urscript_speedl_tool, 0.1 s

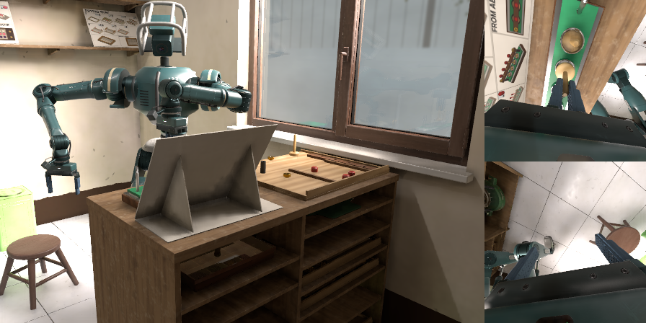R -747 561 1651, 0 100 0, -100 0 10, 110. L -229 310 1332, 0 100 0, -69 0 72, 11. Base. Camera 1244, 0 25 97, 100 -2 0

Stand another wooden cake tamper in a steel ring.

speedl(in_tool([0.000, 0.000, 0.000, 0.00, 0.00, 0.00]), a=5) # right
rq_move(0) # right
speedl(in_tool([0.001, 0.001, 0.007, 0.00, 0.00, 0.00]), a=5) # left
rq_move(237) # left
set_base([0.000, 0.000, 0.00])
